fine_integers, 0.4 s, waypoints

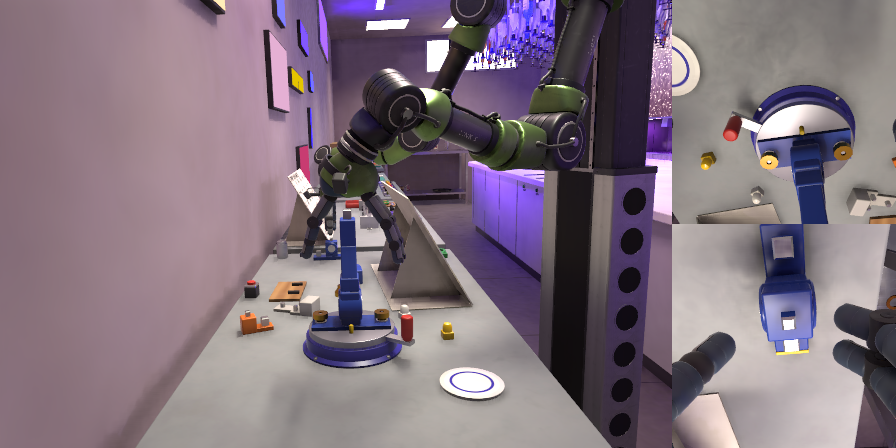R 442 -535 106, 0 0 -100, -24 -97 0, 57, tips 0 -38 145, 12 37 147, -12 37 147. L 601 319 234, 0 0 -100, 86 -50 0, 126, tips 0 75 145, 12 -74 147, -12 -74 147. Base. Camera 797 1049 415, -23 -96 -18, -97 24 -4
44188,-53477,10581,31171,-3791,30,5724,0,-3766,14525,1152,3681,14671,-1151,3654,14652,60093,31900,23366,-27228,-15643,12,12610,0,7518,14543,1151,-7409,14653,-1151,-7409,14653,0,0,0

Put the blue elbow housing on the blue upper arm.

43889,-53791,5300,31173,-3924,-7,5773,0,-3793,14527,1152,3717,14675,-1152,3723,14648,60103,31887,23357,-27238,-15648,22,12610,0,7519,14542,1151,-7410,14652,-1151,-7410,14652,-2,-2,1
